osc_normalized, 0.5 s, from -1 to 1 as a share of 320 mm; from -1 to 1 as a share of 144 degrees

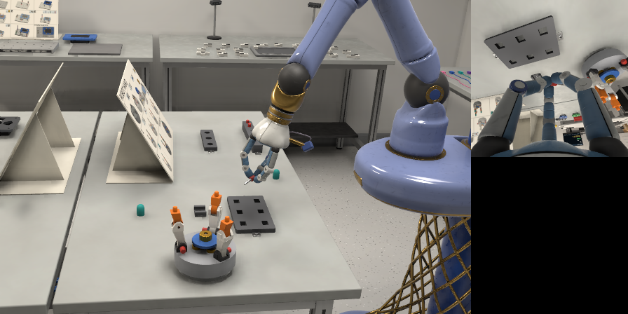R 519 109 965, 30 -1 -95, 69 70 21, 3, tips 0 -4 144, 11 5 146, -11 5 146. Base. Camera 761 1308 1526, -14 -91 -39, -99 14 4

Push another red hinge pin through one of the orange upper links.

[0.085, 0.397, -0.025, 0.091, -0.003, -0.039, 1.00, 0.000, 0.000, 0.000, 0.000, 0.000, 0.000, 0.000, 0.000, 0.000, 0.000, 0.000, 0.000]
